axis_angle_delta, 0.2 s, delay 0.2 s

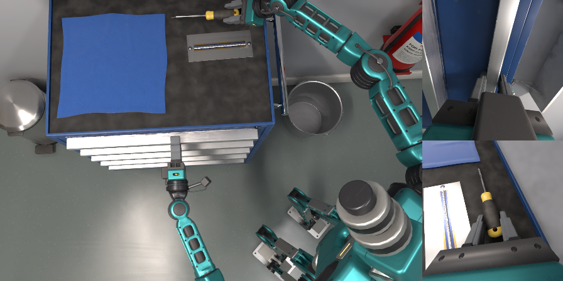R 754 -296 166, 64 28 -71, 57 -79 21, 34. L 618 104 99, 71 -71 0, 0 0 100, 29. Camera 383 209 1284, 13 -15 -98, -74 -67 0

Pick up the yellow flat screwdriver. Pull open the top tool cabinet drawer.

right position: 0.0 0.0 0.0; gripper: 0.0
left position: 0.0 0.0 0.1; rotation: 0.79 0.61 0.07 0.2; gripper: 0.0
